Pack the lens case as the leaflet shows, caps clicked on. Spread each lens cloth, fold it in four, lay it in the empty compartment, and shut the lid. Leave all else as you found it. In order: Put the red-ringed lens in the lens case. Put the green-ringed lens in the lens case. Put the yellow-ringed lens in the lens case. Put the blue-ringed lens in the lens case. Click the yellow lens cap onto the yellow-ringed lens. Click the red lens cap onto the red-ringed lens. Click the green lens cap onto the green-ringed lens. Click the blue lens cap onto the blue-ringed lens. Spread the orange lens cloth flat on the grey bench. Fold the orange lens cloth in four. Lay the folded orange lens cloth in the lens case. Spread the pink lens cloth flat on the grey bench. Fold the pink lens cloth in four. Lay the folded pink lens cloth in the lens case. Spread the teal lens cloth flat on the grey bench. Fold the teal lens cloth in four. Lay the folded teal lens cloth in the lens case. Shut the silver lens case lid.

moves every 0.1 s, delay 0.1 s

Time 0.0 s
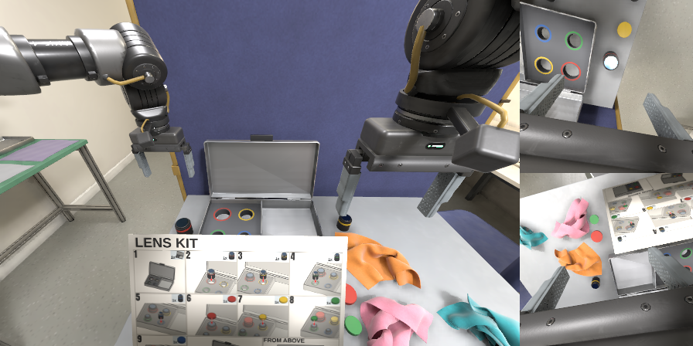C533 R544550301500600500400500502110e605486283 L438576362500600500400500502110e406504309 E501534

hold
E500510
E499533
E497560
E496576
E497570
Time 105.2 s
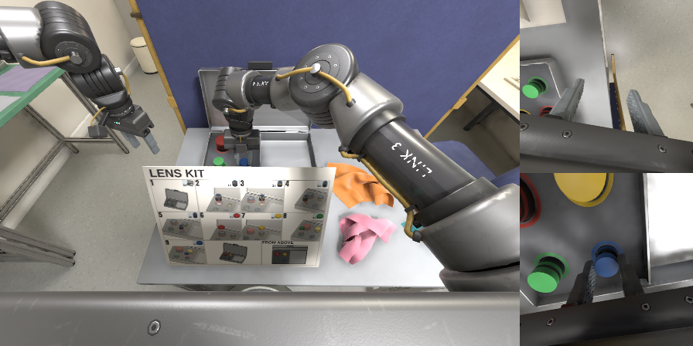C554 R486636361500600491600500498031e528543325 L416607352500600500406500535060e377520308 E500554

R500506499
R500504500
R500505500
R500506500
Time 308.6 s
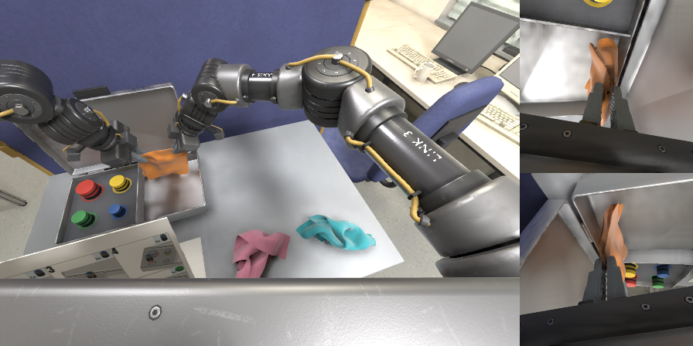C555 R433619353441580507525527407004e532548327 L411619347512594532475472593012e356536290 E500556

R504513496e504505501 L504513495e501503502
R504512491 L503512491
R504511488 L503512488
R504512487 L504512487
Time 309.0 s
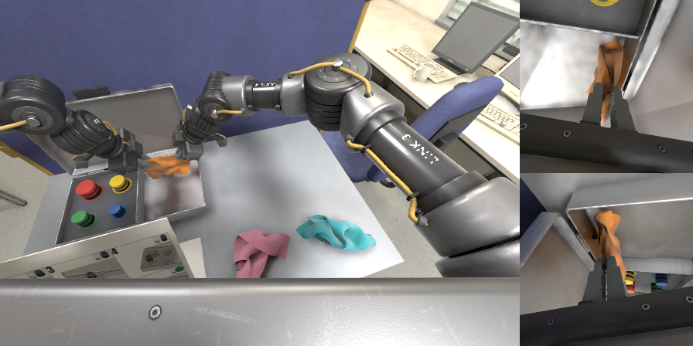C555 R435625351441580509525529408004e534551328 L413625344511594533475471592012e356538291 E500556

R504512487 L504512487
R504512487 L505511487
R504512486 L505512486
R504511486 L504511486
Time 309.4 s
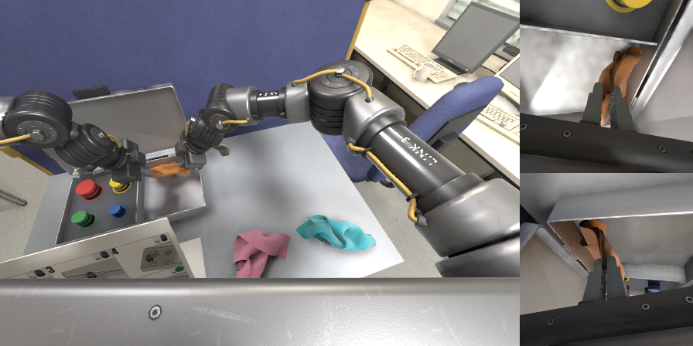C555 R436629346441580509525529408004e536555328 L414630339511594533475471592012e356541291 E500556

R504512487 L504512486
R504512487 L504512487
R504512486 L504512487
R505511486 L504511487
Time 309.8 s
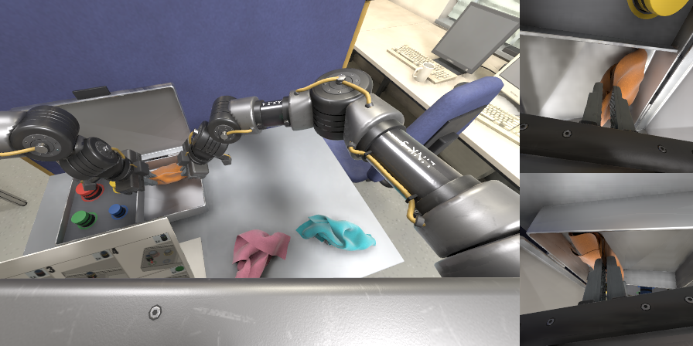C555 R438634341440580509525529408004e538558329 L416635334511594533475471592012e355544291 E500556

R505512486 L504511486
R505511486 L505511485
R505510486e502506500 L504510485
R505510485499500500500e502504500 L504510485499500499500
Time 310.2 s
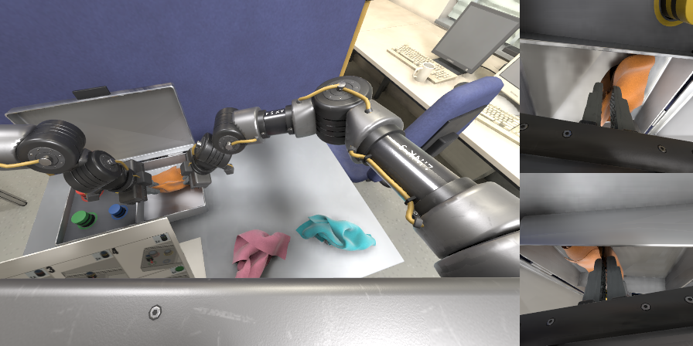C555 R439638336440580509525529408004e539561329 L417639329511594533475471592012e355547290 E500556

R504510484498500500500 L504510485498500499500
R504509484498500499500 L504510485
R505508486 L505509485498500500500
R504506489499500499500 L504507488
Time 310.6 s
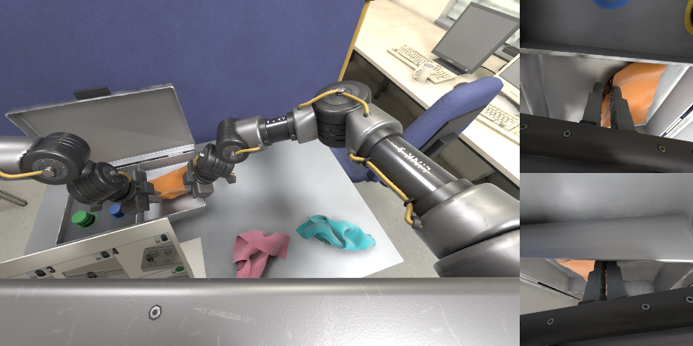C555 R441642329441581507525527407004e540564329 L419643323512594531475473593012e355550290 E500556

R503505492499500500500 L503505492
L501502496
hold
hold
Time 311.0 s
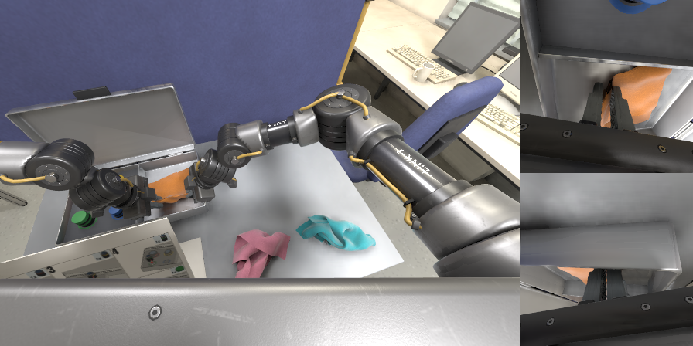C555 R442643327441581506525526407004e541565328 L419644320512595530475474593012e355551291 E500556

hold
R500500499500500500514
R500500498500500500509 L501500499500500500514
R500500497499500500500 L501500498499500500504
R501500497499500500505 L501500497499500500514
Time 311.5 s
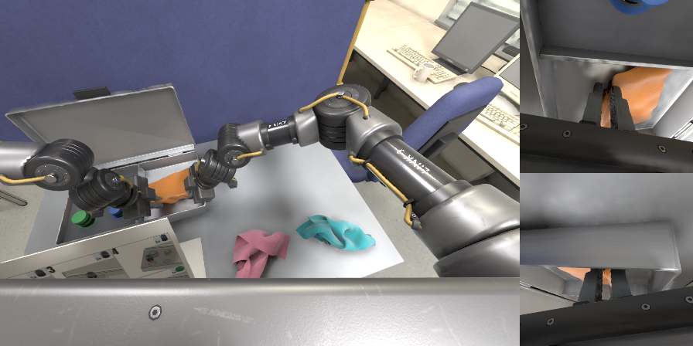C555 R442643327441581506525526407018e541565328 L419644320512595530475474593014e355551291 E500556

R501500497 L501499497499500499500
R501500497499500499507 L501499497499500499511
hold
R500499498 L501499498
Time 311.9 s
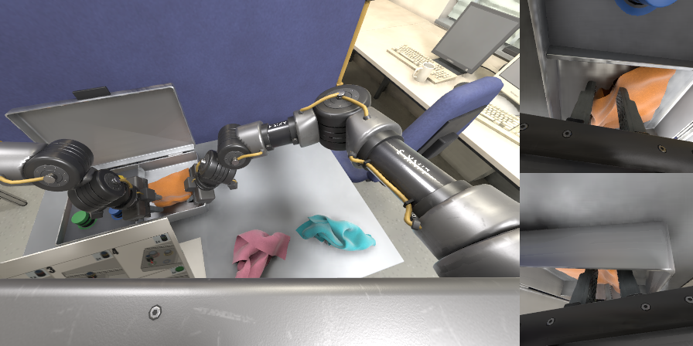C555 R442643326442581505525524406025e541565328 L420644319513595529475475594030e355551290 E500556

R501497497498500500500 L501497497498500500500
R502493495497500499500 L501494495497500500500
R502488495496500499500 L501489495496500499500
R501485495496500499504 L500485495496500498500e498484499
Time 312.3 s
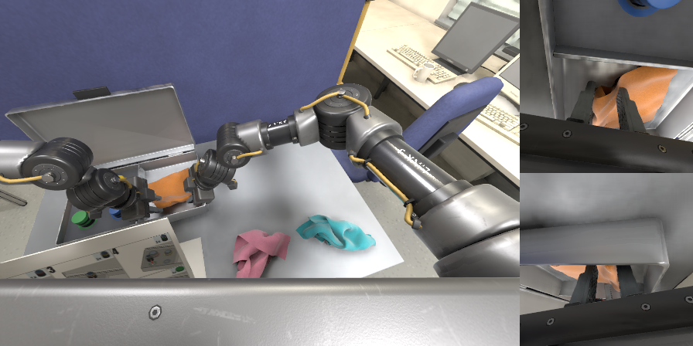C555 R442642325443582503525521406025e541563329 L420643318513596526474478594030e355549290 E500556

R501482497496500499500 L499482497496500499500e499484499
R502480499496500499500 L499480498496500499500e499484498
R502479503497500499500 L498479501
R502480505498500499500 L496479503498500499500
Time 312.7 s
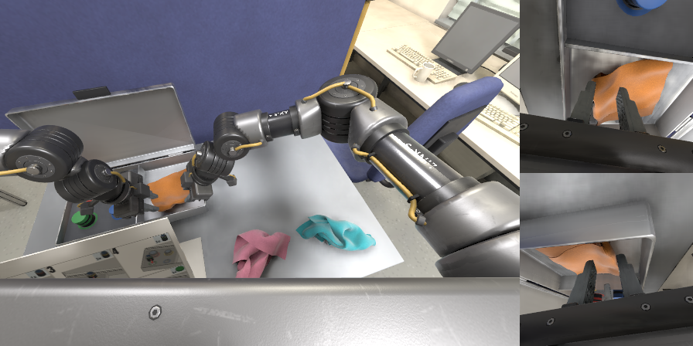C555 R443635324443582499526516405029e542559330 L420636317515597521474483595030e354543289 E500556

R502479508 L494479505
R503479509499500500500 L493479507498500500500
R503480511498500500500 L492480508498500500500
R504481511 L492480508
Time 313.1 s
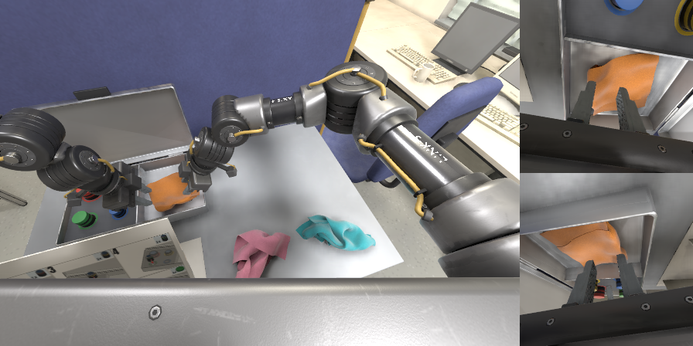C555 R444628326444583498526515404029e543554330 L418629318516597519474485595030e353540287 E500556

R503482511499500499500 L492483507499500500500
R503484509e502485501 L493485506499500500500
R502487507499500500500e502487500 L495488505
R502492505499500500500 L496491503
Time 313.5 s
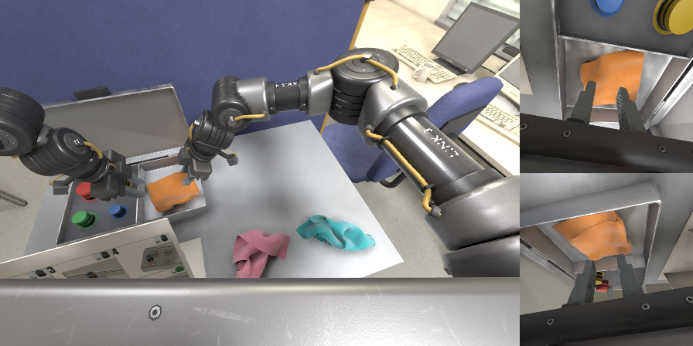C555 R445621330445583496526513404029e544549331 L415622321516597518474487596030e352536283 E500556

R501495504 L498495502
hold
R500499500
hold
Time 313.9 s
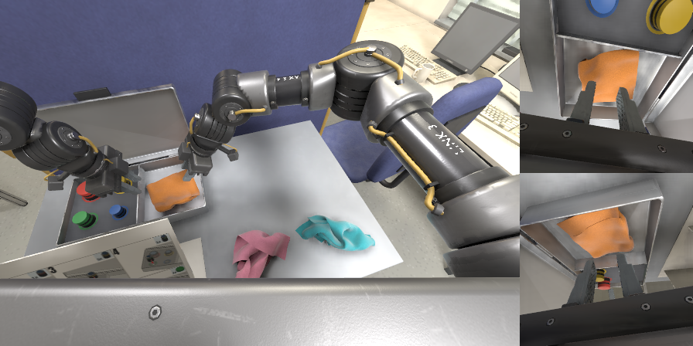C555 R445619332445583496526512404029e544547331 L413620322516597517474487596030e351536282 E500556

hold
hold
hold
R501500500
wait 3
R506498500500500498500 L502500501499504501505
R513497501500501497500 L505502502499507502500
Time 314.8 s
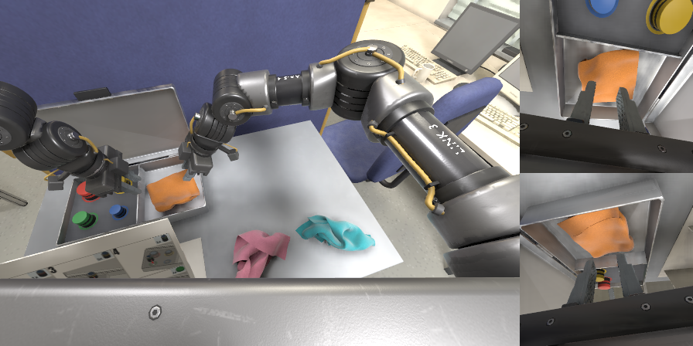C555 R446619332445583496526512404029e545547331 L414620322516597517474487596030e352536283 E500556

R520494501501502495500 L508503503498511503500
R525494501501502494500 L510505504498514503503
R529492501501502493500 L511505505498516504500
R531492502501502492500 L511506505498518505503
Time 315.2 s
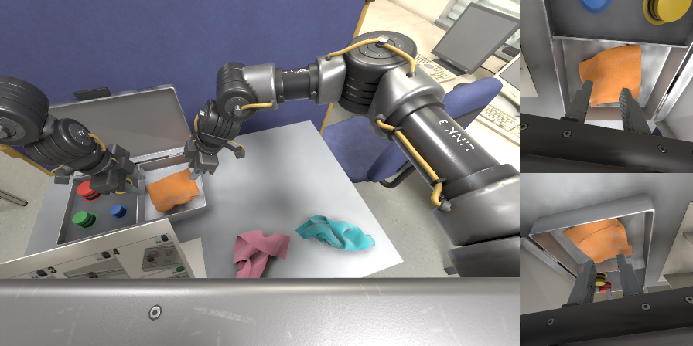C555 R454617332450587498524511404029e549542332 L416622323515598512490489599038e356535290 E500556

R531492501501503492500 L512506505498518505500e518494524
R532492502501503491500e512479499 L512507505498518505503e519494524
R532492501501502492500 L512506505498518505500
R532490502501502492500 L511505505498518505503
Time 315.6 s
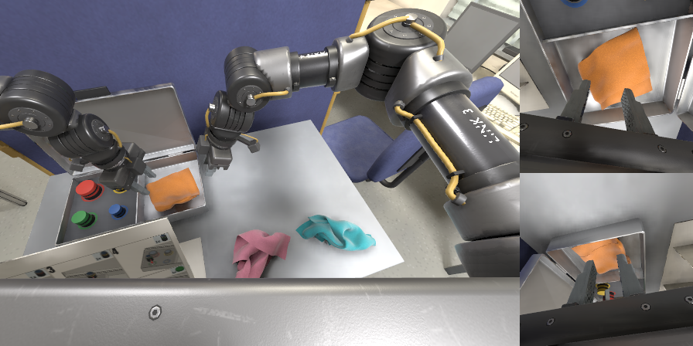C555 R466613333460592501522510403029e554534331 L421623325510599507515492599044e363532299 E500556

R532492501501502492500 L511506505498518505500
R532492501501503491500 L511506505498518505503
R532494499501503491500 L512506505498519505500
R532495498501503492503 L511506505498518505503
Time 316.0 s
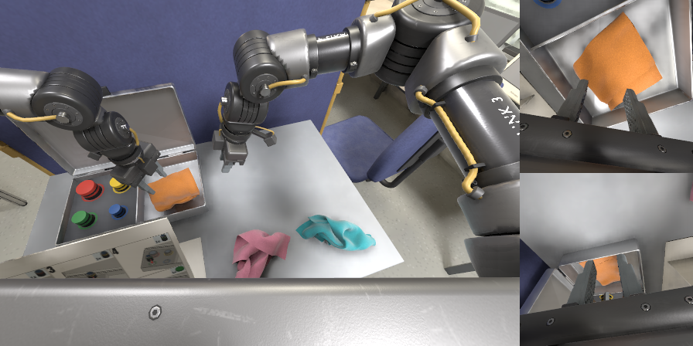C555 R477610333469595503520509402029e558530331 L425625327505600503536496593050e369532306 E500556

R532496496500502492500 L511506505498518504500
R532497495499502492504e511487497 L511506506498518504503
R532499493498502492500e511488497 L511508507498518504500e525499518
R532500491498503493500 L510511507498518504500
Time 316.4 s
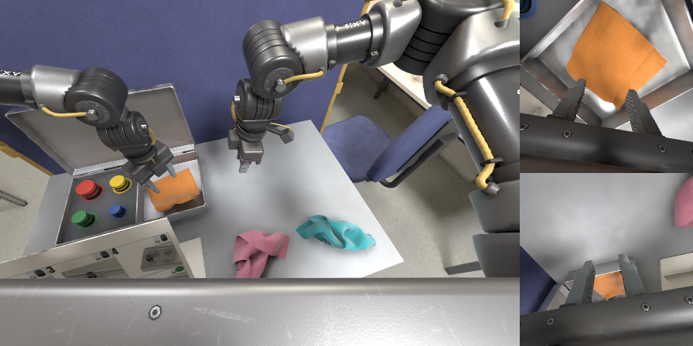C555 R491608331480598504517507402033e564523330 L430628329499600499560502580056e380532315 E500556

R532500491498502493500 L509514508499518502500
R532500491498502493504 L509517510500519500500
R531500491498502492500 L508520510500519499500
R530500491499503492500 L507521509500518499500
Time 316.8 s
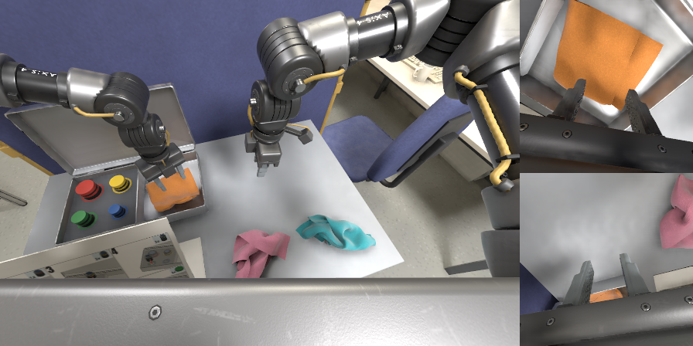C555 R503608328489599502515503401037e569521329 L433634333496600498578504562056e386535319 E500556

R528500492499502493500e507485495 L505521507501513499500
R525500493499502494500e506481494 L504519505501508499500
R520500495499501496500e506486495 L502515503
R514500496499501497505e504494497 L501512501
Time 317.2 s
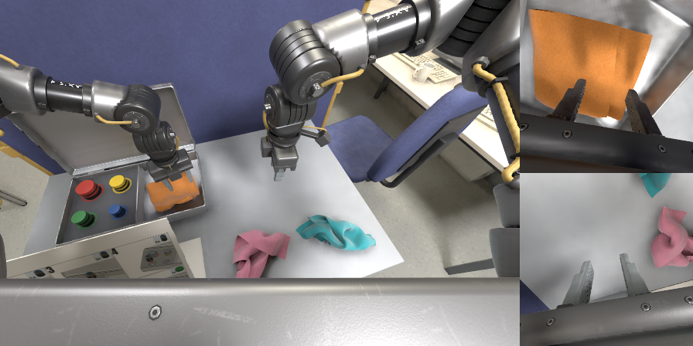C555 R513609325498600501512501401037e572516327 L435642335497600499587503549056e388541321 E500556

R508500498 L500507500
R503500499
hold
R500500499500500499497
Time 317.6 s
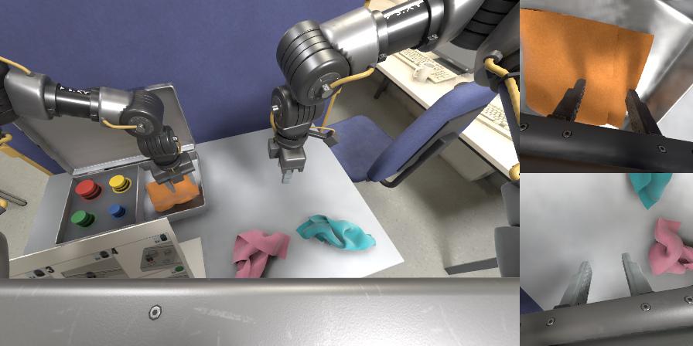C555 R516608324500600500511500401042e573515327 L435644336497600499587503549056e388542321 E500556

L500500500
R500500500500500500500
hold
hold
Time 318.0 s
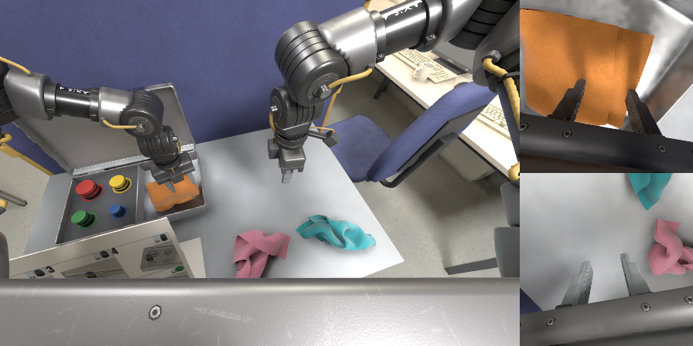C555 R516608324500600500511500401039e572515327 L435644336497600499587503549056e388542321 E500556

hold
L500502500
L500504500
L500505500
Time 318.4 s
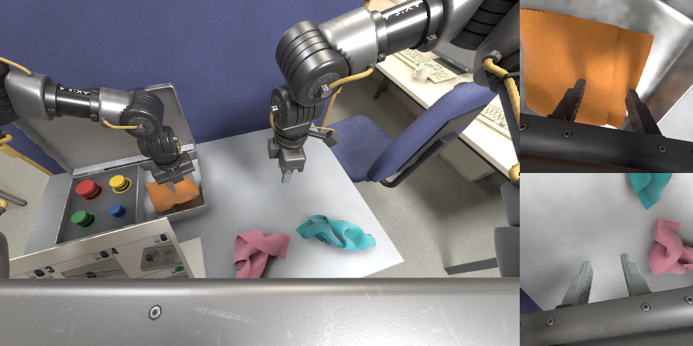C555 R516608324500600500511500401039e572515327 L435645336497600499587503549056e388543322 E500556

L500504500
L500503500
L500502500500500500495
L501501500
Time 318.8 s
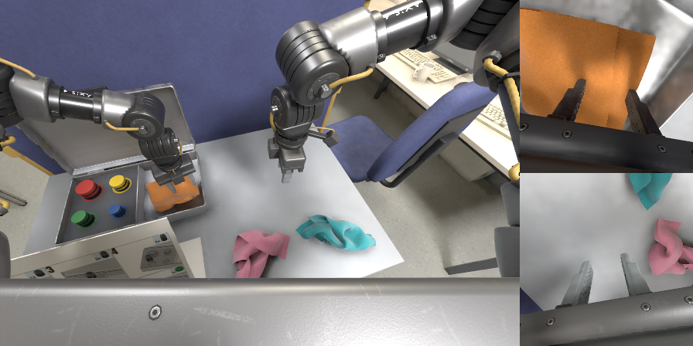C555 R516608324500600500511500401039e572515327 L435646336497600499587503549056e389543322 E500556

L502501501499500500490
L503501501
L503501501500500501493
L503501501500500501500
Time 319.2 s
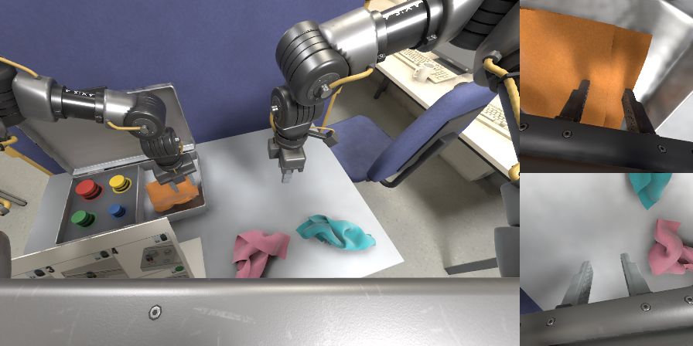C555 R516608324500600500511500401039e572515327 L436646336497600498587503549040e389543322 E500556

L502501501
L502501501
hold
hold
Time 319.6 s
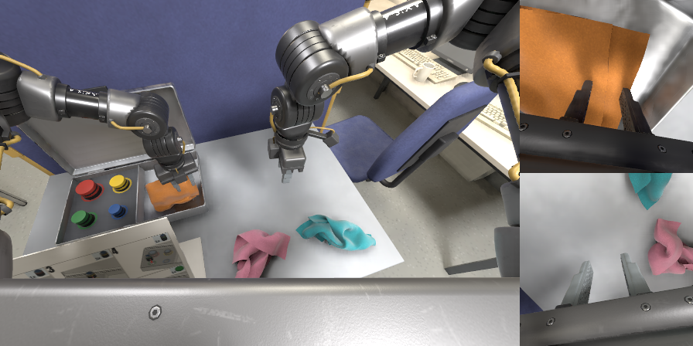C555 R516608324500600500511500401039e572515327 L437646337496600499587504549039e391544323 E500556

L500501500500500500505
hold
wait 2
L500501500500500500497
hold
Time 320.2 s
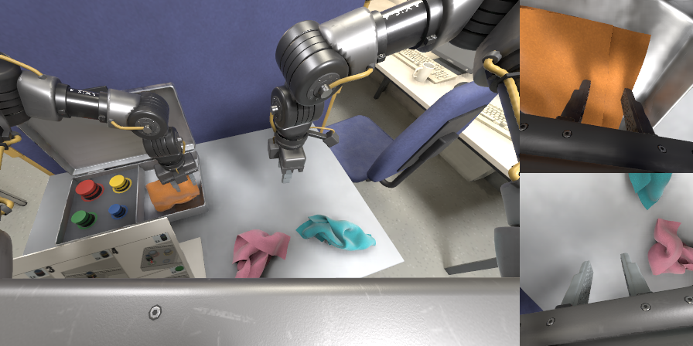C555 R516608324500600500511500401039e572515327 L437646337497600499587504549044e391544323 E500556

hold
hold
hold
L498499499500500499507
L496498498501500498515
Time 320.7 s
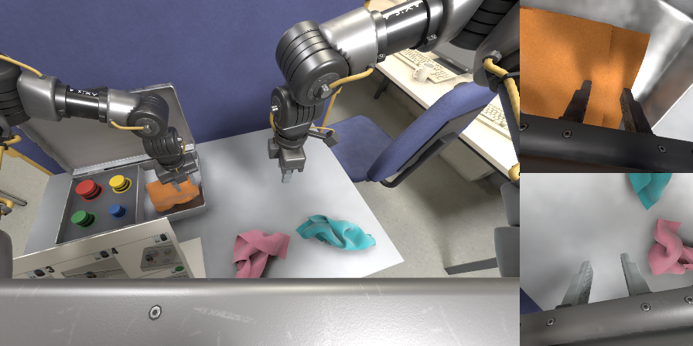C555 R516608324500600500511500401039e572515327 L437646337497600499587503549043e390544323 E500556

L495498497
L496499497
L498501498
L499502500
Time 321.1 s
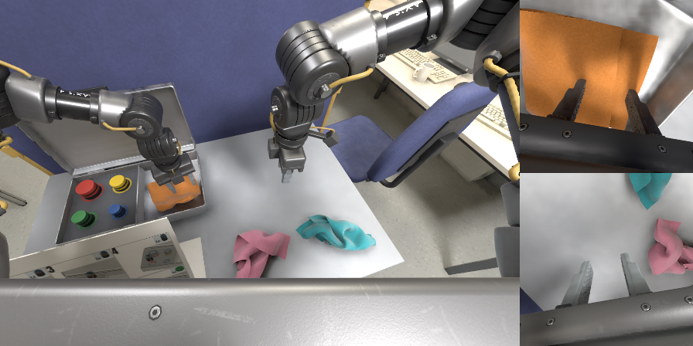C555 R516608324500600500511500401039e573515327 L435646336499600500587501549056e387543321 E500556

R500500500 L500503500
L500503500500500500494
L501503500
L502502501500500500490
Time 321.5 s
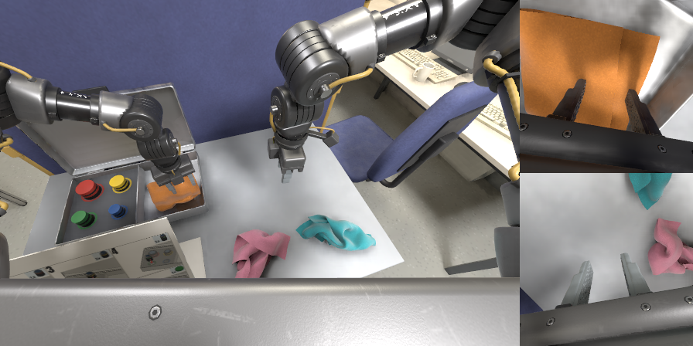C555 R516608324500600500511500401039e572515327 L435646336499600500587501549051e387544321 E500556

L503502501
L503502502499500501494
L503502502
L502502501
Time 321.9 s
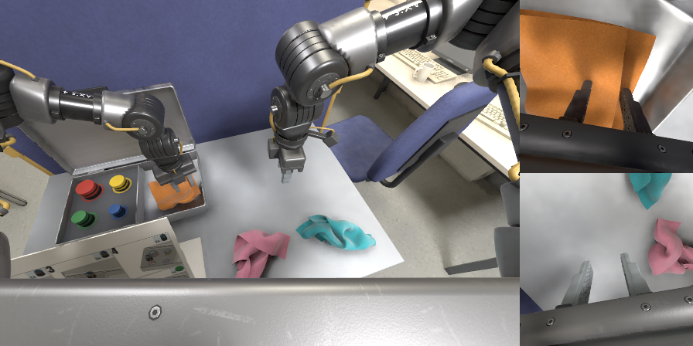C555 R516608324500600500511500401039e572515327 L436646336498600499587502549039e389544322 E500556

hold
L501502500
hold
L501502500500500500505
L500502500
hold
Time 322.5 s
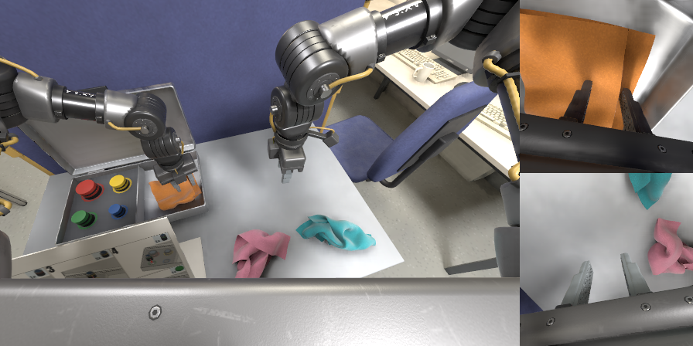C555 R516608324500600500511500401039e572515327 L437646337498600500587502549041e389544322 E500556

L500502500500500500496
hold
L500502500500500500496
hold
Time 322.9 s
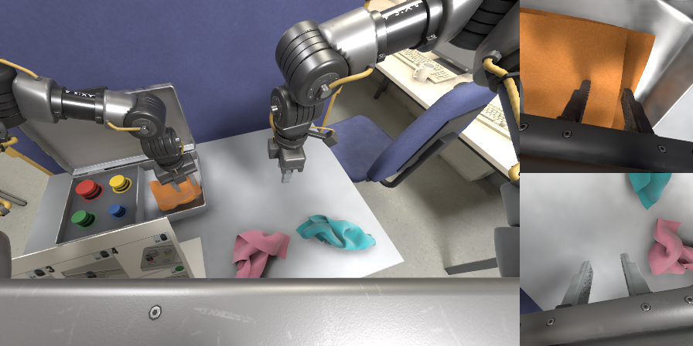C555 R516608324500600500511500401039e572515327 L437646337499600500587501549040e389544322 E500556

hold
hold
R500498500 L499500499499500501500e504497502
R500491500e500491500 L499494499e504489502
R500482500e500483500 L500484500e503481501
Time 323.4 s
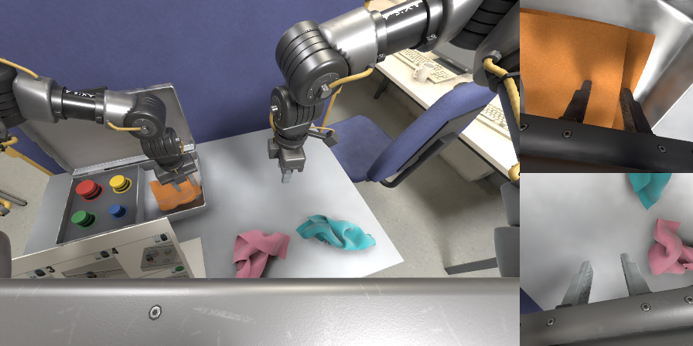C555 R516608324500600500511500401039e572515327 L437647337498600499587502549040e389544322 E500556

R500474500e500476499 L500475500e500475500
R500472499e501474499 L500471499e499474499
R500473499e500474499 L500473499e499474499
R500476500e500476500 L500475500e500476500
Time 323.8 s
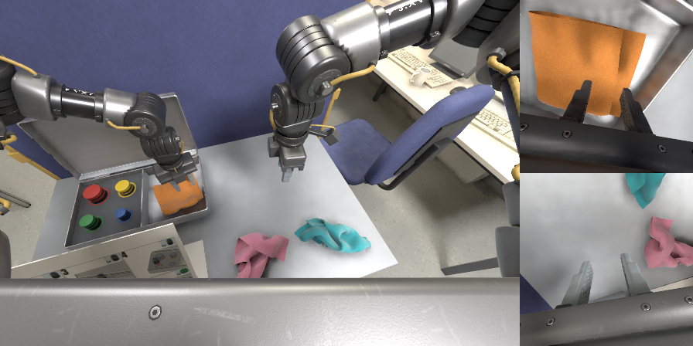C555 R516607324500600500511500401039e573514326 L437645337498600499587502549040e389543322 E500556

R500479501e499478501 L500479500e500478500
R500485501e499483502 L500485500e501483501
hold
hold
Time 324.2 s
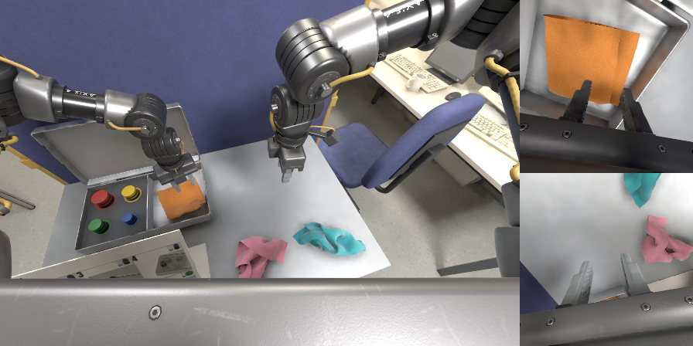C555 R516609324500600500511500401039e572515327 L437647337498600499587502549040e390544323 E500556

hold
hold
hold
R500504493 L502494498501497500500
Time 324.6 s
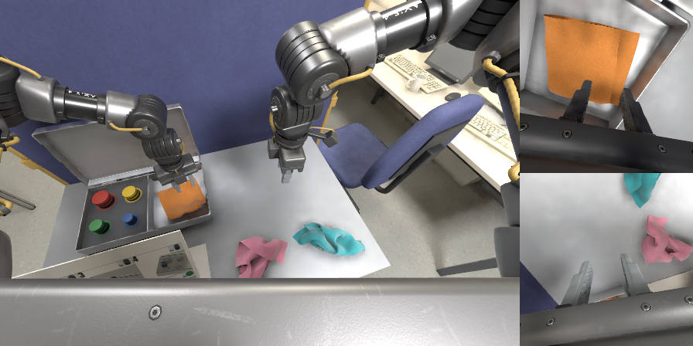C555 R516609324500600500511500401039e572515327 L437647336498600499587502549040e390544322 E500556

R500509487500499500500 L504489497501493500500
R500515480500498500500 L506482496501489499500
R501518477500498500500 L506479495500487499500
R502521473500498500500 L507477494500485499500
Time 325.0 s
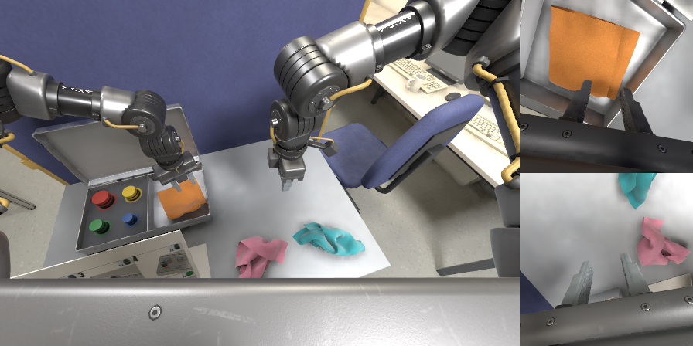C555 R516614318500600500513500401039e570519328 L439641335499600500580501559040e389541322 E500556

R502522470500498500500 L509478493500483499500
R501523469500497500500 L511479494501482499500
R501523470500497500500 L512483494500483500500
R501524470500497500500 L515488495500483500500
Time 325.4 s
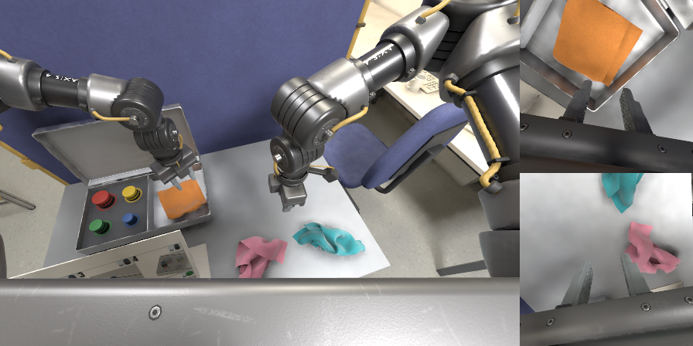C555 R516621308500600500516500401039e567524330 L442634333500600501567500574040e389537321 E500556

R502524471500497500500e479519503 L517492496500483500500e516493508
R502525472 L518494496500482500500
R501526473499498500500 L518493495500482500500
R501528474499498500500 L517493495499482500500
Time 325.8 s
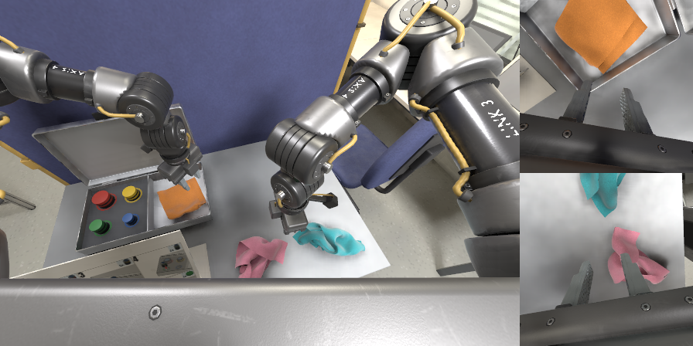C555 R517632295500600500520500402039e556535332 L449631331499600501545500589040e395534324 E500556

R501529476500497500500 L517494496500483500500
R501529477 L517494496500483500500
R501529478500498500500 L518494496500483500500
R501527479500498500500 L516494496500484500500
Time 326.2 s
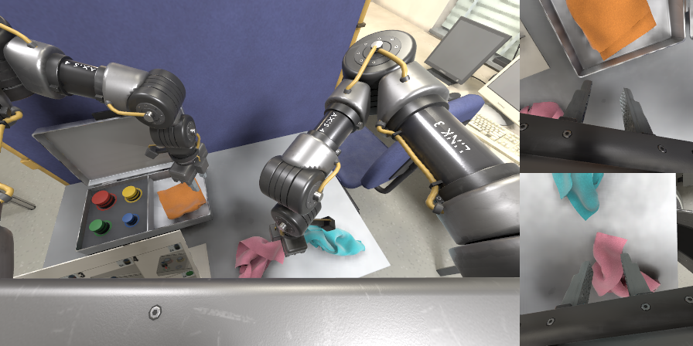C555 R517642287500600500522500403039e550545332 L455628329499600500526500597040e400533326 E500556

R501523482500498500500 L514495497500486500500
R501518486 L510496497500489500500
R500513490500499500500 L507497498500493500500
R500507494 L504498499500496500500
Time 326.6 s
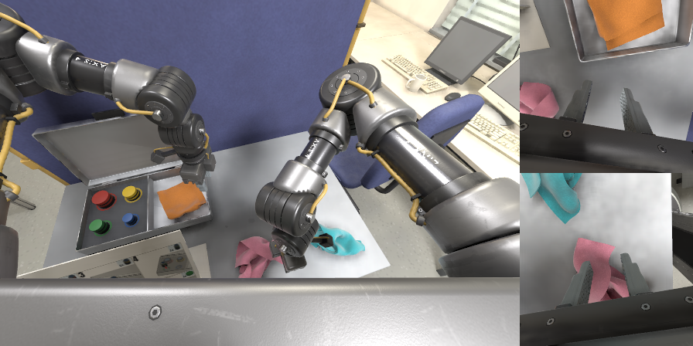C555 R518652280500600500525500403039e543558330 L460626328499600500507500600040e405532328 E500556

hold
hold
hold
R500503500500503500500
R499506501501507500500
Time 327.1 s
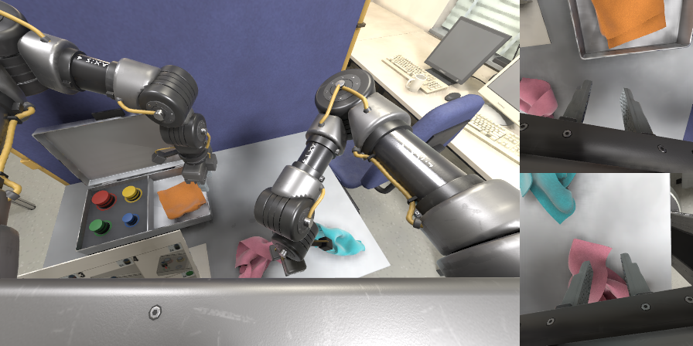C555 R517652280500600500525500403039e542559330 L460626328499600500506500600040e406532328 E500556

R497509501501511500500
R496510501501513500503
R495512500501515500500
R495513501502516500500
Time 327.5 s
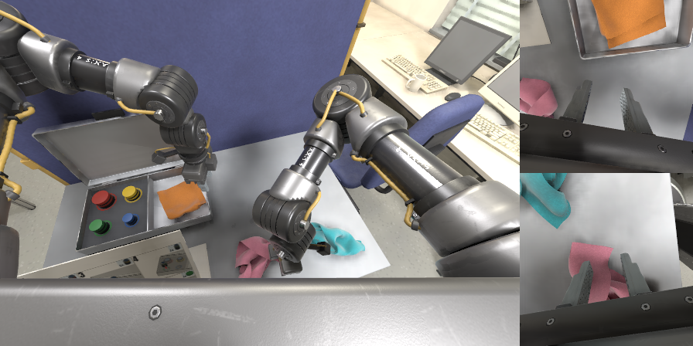C555 R516656280500600501510501401042e541563329 L460626328499600500506500600040e406532328 E500556

R496514501502515500496
R497514502502512500500
R498513502501507500500e499509498
R499512501
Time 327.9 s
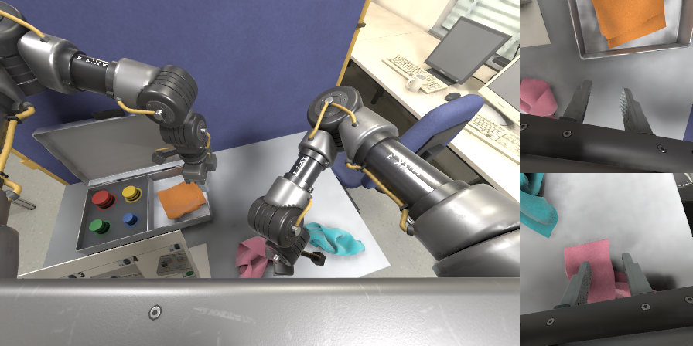C555 R515661281501600503492503400038e539567328 L460626328499600500506500600040e406532328 E500556

R500510501
R500507501
R500505501
R500504500500500501494
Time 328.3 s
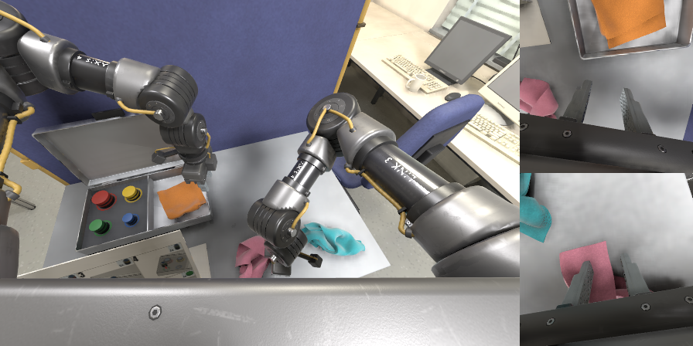C555 R515665281501600503491503400038e540570327 L460626328499600500506500600040e406532328 E500556

R500503501
R500501502500500500489
R500501503
R500501503501500500495
